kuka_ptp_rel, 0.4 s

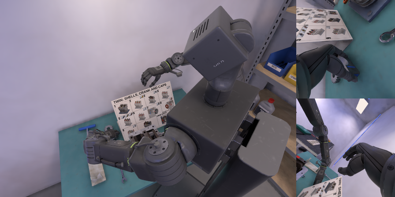R joints 58 74 -66 130 126 -22 -50, 417 -104 421, 21 58 -79, 27 74 62, 31, tips 13 17 104, 18 61 105, 3 61 105, -10 62 102, -23 63 91. L joints 62 19 -121 39 -16 39 47, 552 138 25, 29 -3 -96, 22 97 3, 75, tips 14 4 105, 18 -71 108, 1 -97 103, -12 -95 99, -23 -83 89. Torso joints 857. Base. Camera -23 361 976, 48 -50 -72, -75 -66 -4

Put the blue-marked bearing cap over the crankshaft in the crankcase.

R: PTP_REL {A1 -0.05, A2 0.09, A3 0.02, A4 0.11, A5 0.03, A6 0.06, A7 -0.06}
R: GRIP(31.6)
L: PTP_REL {A1 1.89, A2 1.58, A3 -0.82, A4 3.99, A5 -0.55, A6 -1.55, A7 1.40}
L: GRIP(60.3)
L: SET_thumb({thumb_x -2.6, thumb_y 1.0, thumb_z -0.9})
L: SET_middle({middle_x 0.8, middle_y 1.1, middle_z -0.2})
